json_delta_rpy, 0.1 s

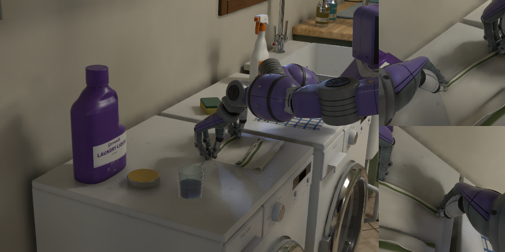R 413 -402 866, -1 2 -100, 69 -72 -2, 0, tips 15 40 126, 21 54 126, 4 51 126, -13 47 122. L 531 -274 866, -5 -2 -100, -70 72 2, 0, tips 15 -39 126, 21 -54 126, 4 -53 125, -13 -47 122. Camera 1045 1272 1545, -26 -90 -35, -96 27 1

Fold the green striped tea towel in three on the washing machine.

{"right": {"position": {"x": -0.5, "y": 2.1, "z": 5.4}, "rotation": {"roll": -0.3, "pitch": -0.4, "yaw": -0.1}, "thumb": {"thumb_x": 1.8, "thumb_y": 14.2, "thumb_z": -9.8}, "index": {"index_x": -1.0, "index_y": -9.2, "index_z": -4.4}, "middle": {"middle_x": 0.9, "middle_y": -3.6, "middle_z": -2.6}}, "left": {"position": {"x": -0.6, "y": 0.4, "z": 5.3}, "rotation": {"roll": 0.2, "pitch": -0.5, "yaw": -0.1}, "thumb": {"thumb_x": 0.1, "thumb_y": -4.9, "thumb_z": -0.4}, "index": {"index_x": -0.2, "index_y": -2.2, "index_z": 0.3}, "middle": {"middle_x": 0.0, "middle_y": 1.3, "middle_z": -0.3}}}
